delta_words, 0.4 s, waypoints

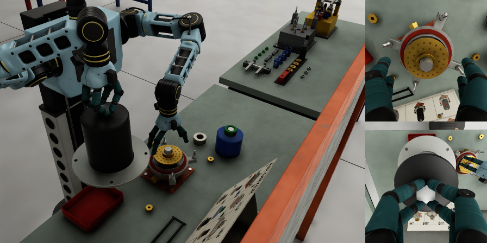R -187 505 708, 0 100 0, 57 0 82, 3, tips 19 -9 130, 19 10 128, -19 8 127, -19 -9 127. L -27 795 913, 0 100 0, 86 0 51, 112, tips 18 66 131, 19 -66 131, -19 -66 131, -19 66 132. Base. Camera 953, 2 61 79, 100 -3 0

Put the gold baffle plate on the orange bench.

R left 1 up 5 away 1 tipaway 0 close 3t496516492i500484490m500479487r500522486 L down 8 close 19t500488500i500512500m500512500r500488500 B500500500
